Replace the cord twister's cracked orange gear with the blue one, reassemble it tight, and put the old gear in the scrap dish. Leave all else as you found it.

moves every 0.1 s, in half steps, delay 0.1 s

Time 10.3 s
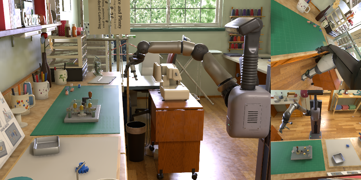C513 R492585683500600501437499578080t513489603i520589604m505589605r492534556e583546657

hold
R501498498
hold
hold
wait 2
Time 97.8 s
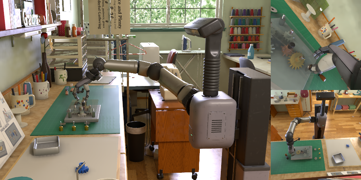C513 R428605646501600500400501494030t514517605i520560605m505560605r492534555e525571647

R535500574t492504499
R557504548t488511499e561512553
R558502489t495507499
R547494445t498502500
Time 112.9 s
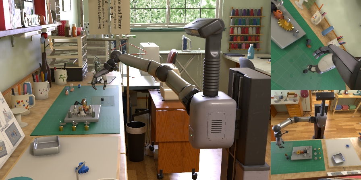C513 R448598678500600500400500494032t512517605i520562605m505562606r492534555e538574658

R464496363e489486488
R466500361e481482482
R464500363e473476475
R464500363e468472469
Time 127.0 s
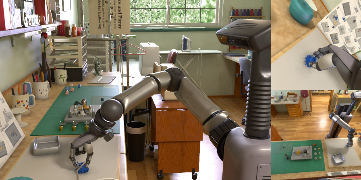C513 R457615478500600500400500500010t513528604i520552605m506549605r492534552e534556531

R501468498500498500500e505500503
R498442503t501511496r500500498e510496507
R494416516500496500500e516494508
R485410540500496500500r500501498e517496514
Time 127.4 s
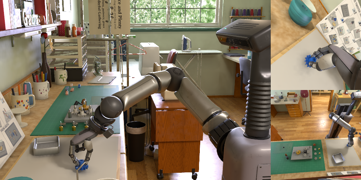C513 R457611478500600500400500499010t513528604i520552605m506549605r492534550e535556531

R473422569500496500500e517506521
R462446595500496500500e512520529
R457472611500496500500
R454490619500496500500t500512496i499494498m499493497r500501499
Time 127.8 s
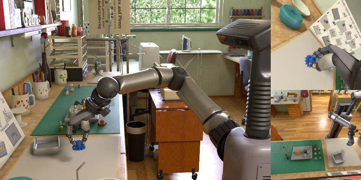C513 R453598488500600500400500497010t513528604i520552605m506549605r492535548e537557534

R454496619502496501500t500513496i499493498
R456498608502496501500t501515495i498492497m499492496r500501499
R464498589r500501499
R476498561
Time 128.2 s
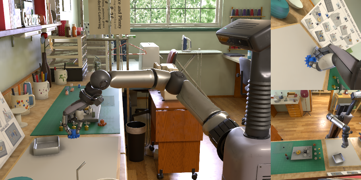C513 R445596507500600500400500495009t513528604i520551605m505549605r492536547e537562538

R488498533t501515495
hold
Rt500510497i499495499m500494498
hold
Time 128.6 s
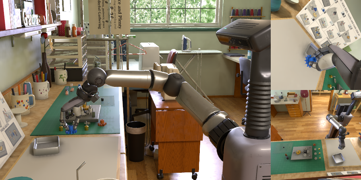C513 R442596516500600500400500494009t513528604i520551605m505549605r492536547e536563538

hold
Ri499494498 B500498500
B500492500
R503498499 B500482500
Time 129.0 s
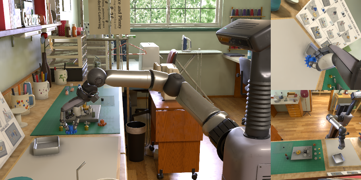C513 R442596516500600500400500494010t513528604i519552605m505549606r492536547e536563539

B500472500
B500463500
B501455500
B501448500
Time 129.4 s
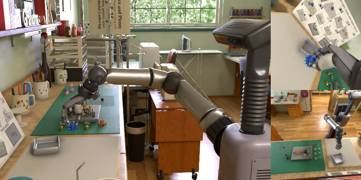C513 R441596526500600500400500494010t513528604i519552605m505549605r492536547e536563549

Rt499511496 B501442500
B500436501
B500432501
B500429500
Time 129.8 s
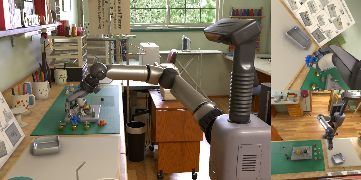C513 R439596549500600500400500494010t513528604i519552605m505549605r492536547e534563573

B501428500
B501428500
B501429500
B500431500
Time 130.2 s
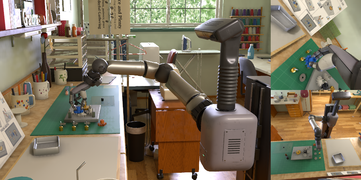C513 R437597580500600500400500494010t513528604i519551605m505549606r492536547e531563602

R502498497 B500435500
B500440500
B501447501
B501454501
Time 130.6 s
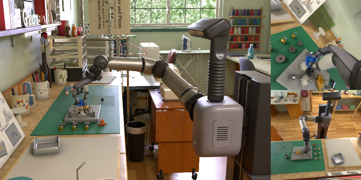C513 R435597607500600500400500494010t513528604i519551605m505549606r492536547e529563630

B501462500
B500470500
B500480500
B500490500
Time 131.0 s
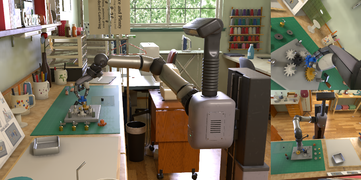C513 R433597623500600500400500494010t513528604i519551605m505549606r492536547e528563646

hold
hold
hold
hold
